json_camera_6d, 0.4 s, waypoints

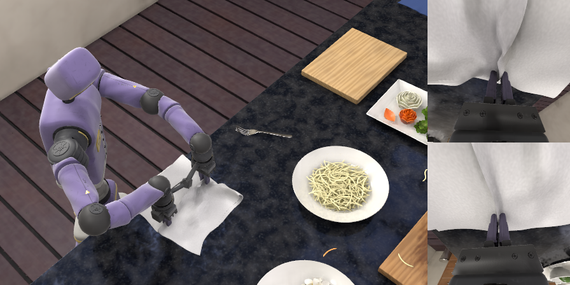R -143 241 1694, 6 65 75, 81 41 -42, 2. L -29 118 1790, 6 65 76, -81 -42 42, 7. Camera 1440, -6 -65 -75
{"right": {"position": [-0.143, 0.241, 1.694], "rotation": [0.588, -0.633, 0.505, 0.807, 0.414, -0.421], "gripper": 0.002}, "left": {"position": [-0.029, 0.118, 1.790], "rotation": [-0.590, 0.632, -0.503, -0.806, -0.418, 0.419], "gripper": 0.007}}

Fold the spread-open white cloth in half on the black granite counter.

{"right": {"position": [-0.139, 0.236, 1.698], "rotation": [0.588, -0.633, 0.504, 0.807, 0.415, -0.420], "gripper": 0.028}, "left": {"position": [-0.024, 0.114, 1.795], "rotation": [-0.590, 0.632, -0.502, -0.806, -0.417, 0.421], "gripper": 0.047}}
